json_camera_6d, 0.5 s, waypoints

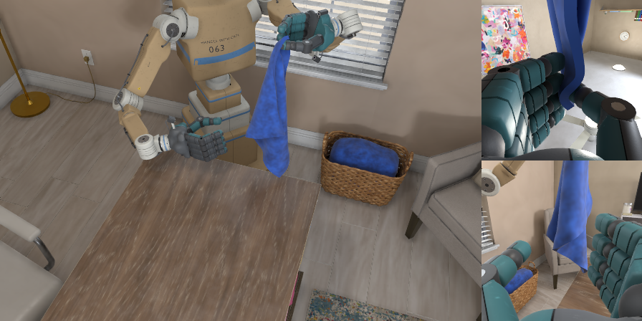R -87 -104 1687, 98 -20 -2, 14 72 -68, 87, tips 0 -58 180, 43 54 183, 14 54 183, -14 54 183, -43 54 183. L 137 -369 1432, -86 34 -39, 52 62 -60, 0, tips 0 17 180, 43 -6 184, 14 -6 184, -14 -6 184, -43 -6 184. Camera 2145, 0 -68 -73
{"right": {"position": [-0.087, -0.104, 1.687], "rotation": [-0.151, -0.668, -0.729, 0.138, 0.716, -0.685], "gripper": 0.087, "thumb": [0.000, -0.058, 0.180], "index": [0.043, 0.054, 0.183], "middle": [0.014, 0.054, 0.183], "ring": [-0.014, 0.054, 0.183], "little": [-0.043, 0.054, 0.183]}, "left": {"position": [0.137, -0.369, 1.432], "rotation": [-0.043, 0.713, 0.699, 0.516, 0.615, -0.596], "gripper": 0.000, "thumb": [0.000, 0.017, 0.180], "index": [0.043, -0.006, 0.184], "middle": [0.014, -0.006, 0.184], "ring": [-0.014, -0.006, 0.184], "little": [-0.043, -0.006, 0.184]}}

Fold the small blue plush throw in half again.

{"right": {"position": [-0.083, -0.107, 1.691], "rotation": [-0.160, -0.673, -0.722, 0.098, 0.717, -0.690], "gripper": 0.087, "thumb": [0.000, -0.058, 0.180], "index": [0.043, 0.054, 0.184], "middle": [0.014, 0.055, 0.183], "ring": [-0.014, 0.054, 0.183], "little": [-0.043, 0.054, 0.184]}, "left": {"position": [0.144, -0.362, 1.425], "rotation": [-0.270, 0.476, 0.837, 0.617, 0.753, -0.229], "gripper": 0.001, "thumb": [0.000, -0.010, 0.167], "index": [0.043, 0.005, 0.179], "middle": [0.014, 0.005, 0.179], "ring": [-0.014, 0.005, 0.179], "little": [-0.043, 0.005, 0.179]}}
